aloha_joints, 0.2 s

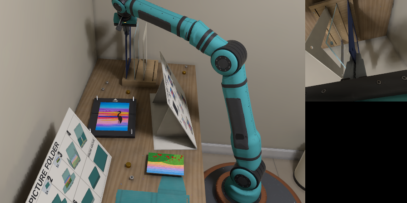R joints -16 16 67 -24 83 59, 860 133 300, 32 -32 -89, 69 72 -1, 2. Base. Camera -342 1015 1001, 59 -53 -61, -65 -76 4
[-0.274, 0.287, 1.172, -0.410, 1.443, 1.036, 0.02, 0.000, 0.000, 0.000]

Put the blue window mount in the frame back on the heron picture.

[-0.286, 0.294, 1.090, -0.424, 1.504, 0.990, 0.00, 0.000, 0.000, 0.000]
